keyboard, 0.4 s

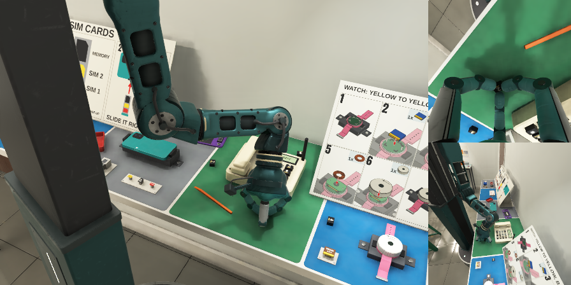R 121 727 653, 0 100 0, 17 0 99, 14, tips 0 -16 137, 11 6 136, -15 9 137. Base. Camera 734, 0 61 79, 100 0 0

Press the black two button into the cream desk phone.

> d2 r20 w6 x14
